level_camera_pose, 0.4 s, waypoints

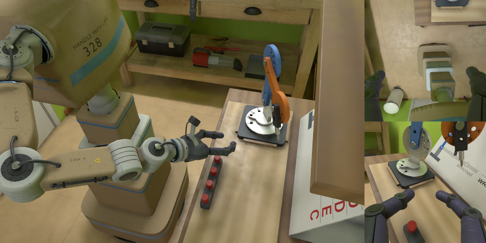R 61 655 518, 78 41 47, 57 -18 -80, 33, tips 0 -25 146, 0 25 147. L 14 425 862, 0 100 0, -30 0 -96, 126, tips 0 75 146, 0 -74 147. Base. Camera 788, -7 74 67, 100 9 0
R515664379578541547557482420033t500500500i500500500 L504606465500600500470500404126t500500500i500500500 B500500500

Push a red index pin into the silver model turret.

R508676378563553558568500426033 L504606466
